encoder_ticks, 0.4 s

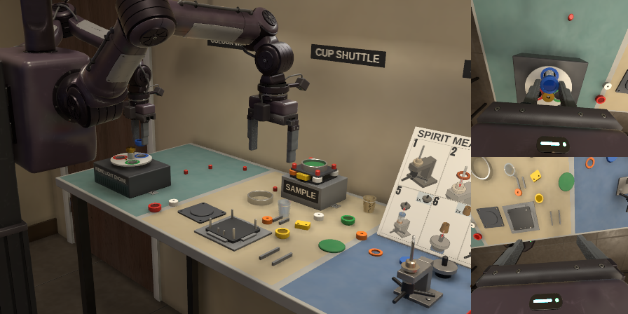R joints 7 131 -11 104 -77 39 103, 362 -495 1120, 0 0 -100, 0 -100 0, 110. L joints 124 35 -117 121 -71 20 -4, 400 124 1002, 0 0 -100, 6 -100 0, 36. Torso joints 729. Base. Camera -482 -1312 1485, 64 71 -31, 74 -67 1
2129,3543,1928,3236,1175,2494,3215,110,3455,2446,719,3425,1244,2274,2005,36,729,0,0,2048

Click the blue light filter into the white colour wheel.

2130,3542,1927,3237,1175,2494,3215,110,3404,2437,695,3421,1272,2214,2007,27,730,0,0,2048
